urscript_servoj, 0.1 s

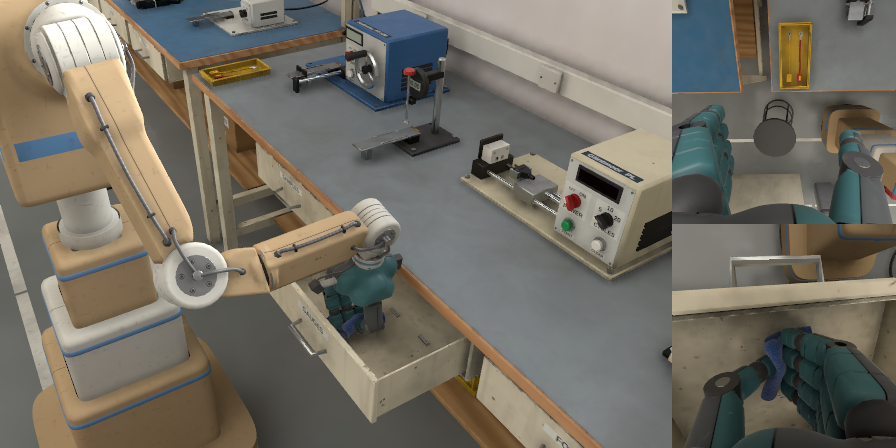R joints 4 35 89 46 -90 -85, 412 -404 43, 2 20 -98, 8 98 20, 2, tips 0 -22 180, 43 6 183, 14 6 183, -14 6 183, -43 6 183. L joints -62 146 44 -8 75 -132, 473 700 461, 3 0 -100, 0 -100 0, 156, tips 0 97 180, 43 -93 183, 14 -93 183, -14 -93 183, -43 -93 183. Torso joints 523. Camera -115 -1193 942, 42 70 -58, 86 -52 0
servoj([0.0664, 0.6035, 1.5450, 0.8043, -1.5680, -1.4779]) # right
rq_move(252) # right
set_thumb([0.000, -0.022, 0.180]) # right
set_index([0.043, 0.006, 0.183]) # right
set_middle([0.014, 0.006, 0.183]) # right
set_ring([-0.014, 0.006, 0.183]) # right
set_little([-0.043, 0.006, 0.183]) # right
servoj([-1.0811, 2.5564, 0.7691, -0.1329, 1.3121, -2.3085]) # left
rq_move(0) # left
set_thumb([0.000, 0.097, 0.180]) # left
set_index([0.043, -0.093, 0.183]) # left
set_middle([0.014, -0.093, 0.183]) # left
set_ring([-0.014, -0.093, 0.183]) # left
set_little([-0.043, -0.093, 0.183]) # left
set_torso([0.523])

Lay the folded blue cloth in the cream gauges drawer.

servoj([0.0654, 0.6023, 1.5470, 0.8003, -1.5681, -1.4777]) # right
rq_move(255) # right
set_thumb([0.000, -0.013, 0.176]) # right
set_index([0.043, 0.013, 0.183]) # right
set_middle([0.014, 0.013, 0.183]) # right
set_ring([-0.014, 0.013, 0.183]) # right
set_little([-0.043, 0.013, 0.183]) # right
